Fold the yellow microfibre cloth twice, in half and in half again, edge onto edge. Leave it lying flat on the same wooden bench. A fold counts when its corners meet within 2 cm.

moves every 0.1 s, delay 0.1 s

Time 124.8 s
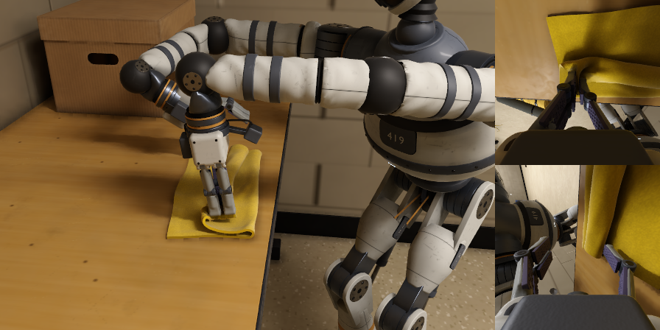C527 R493607490582557496443582504090e483566548 L491612428514599499506500600009e550558424

R496500498501500511500 L499499496500499502540
R496500497501500512500 L499498498500500502538
R496500497500500513500 L499498500
R495500497500500514500e502495505 L499498502500500501500
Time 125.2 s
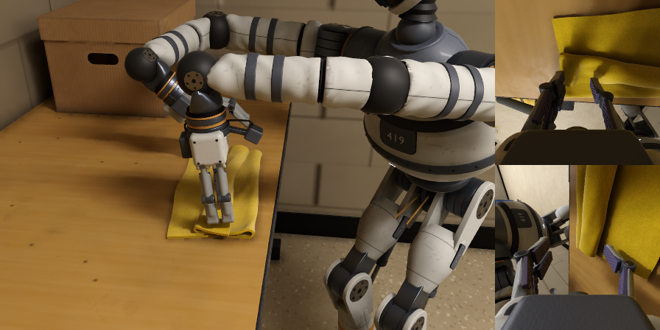C527 R492607489573568497432573504090e484564549 L490611426512599499505500600044e550557422

R495500497500500515500 L500497504500500502500
R496500496500500515500 L500497504500500502500
R496500497501500515500 L501496504500500502500
R496501497501500516500 L501496505501500502500
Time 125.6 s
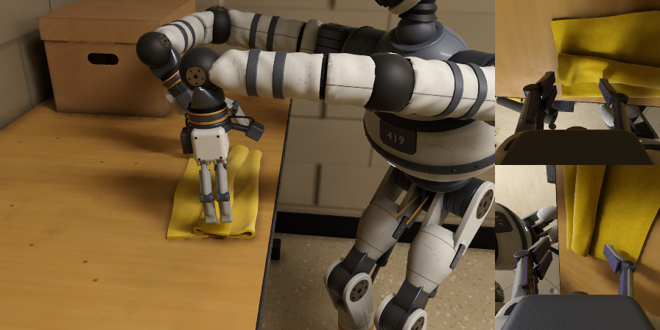C527 R490607488555584497417555505090e485560551 L490610428509600499505501600075e551555419

R497501496500500516500 L501497505501500502500
R498500496500500516500 L501498506500500502500
R498500496500500515500 L501498507500500503500
R499501496501500515500 L502498506500500503500
